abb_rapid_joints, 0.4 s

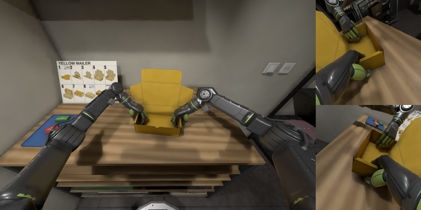R joints 71 38 -74 76 114 -73 -46, 487 -120 20, -26 8 -96, 15 99 4, 8, tips 12 37 124, 21 59 124, 4 61 124, -12 59 121, -28 67 109. L joints 65 22 -51 57 96 -96 -60, 519 120 21, -25 -1 -97, 7 100 -3, 11, tips 13 -44 123, 21 -68 124, 4 -72 124, -12 -69 121, -27 -73 109. Torso joints 343. Base. Head 0 40. Camera 104 1 501, 77 0 -64, 0 -100 0
T_ROB_R: MoveAbsJ [71.3,38.0,-74.1,76.4,113.6,-73.2,-46.2], vmax, fine, tool0;
T_ROB_R: g_MoveTo 8.0;
T_ROB_R: Set_thumb [11.9,37.0,123.7];
T_ROB_R: Set_index [20.5,58.6,123.7];
T_ROB_R: Set_middle [4.0,61.4,123.9];
T_ROB_R: Set_ring [-12.2,59.0,120.8];
T_ROB_R: Set_little [-28.4,67.3,108.8];
T_ROB_L: MoveAbsJ [65.3,22.5,-51.3,56.9,96.1,-95.6,-60.2], vmax, fine, tool0;
T_ROB_L: g_MoveTo 11.4;
T_ROB_L: Set_thumb [13.5,-43.6,123.3];
T_ROB_L: Set_index [20.6,-67.8,124.2];
T_ROB_L: Set_middle [4.2,-72.3,124.2];
T_ROB_L: Set_ring [-12.1,-69.4,120.9];
T_ROB_L: Set_little [-27.5,-72.6,108.7];
Set_torso [342.7];
Set_base [0.0,0.0,0.0];
Set_head [-0.1,39.9];

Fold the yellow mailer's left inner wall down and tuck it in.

T_ROB_R: MoveAbsJ [72.9,39.9,-75.8,80.4,113.5,-71.1,-43.7], vmax, fine, tool0;
T_ROB_R: g_MoveTo 40.4;
T_ROB_R: Set_thumb [14.7,18.8,124.0];
T_ROB_R: Set_index [20.5,73.6,125.7];
T_ROB_R: Set_middle [4.0,74.4,125.7];
T_ROB_R: Set_ring [-12.3,74.7,121.7];
T_ROB_R: Set_little [-27.4,76.3,108.8];
T_ROB_L: MoveAbsJ [64.7,23.3,-50.9,61.0,96.3,-95.1,-56.9], vmax, fine, tool0;
T_ROB_L: g_MoveTo 40.1;
T_ROB_L: Set_thumb [14.9,-18.9,124.1];
T_ROB_L: Set_index [20.6,-73.8,125.2];
T_ROB_L: Set_middle [4.2,-74.1,125.0];
T_ROB_L: Set_ring [-12.1,-74.4,121.9];
T_ROB_L: Set_little [-27.5,-75.6,108.7];
Set_base [0.3,-0.1,0.0];
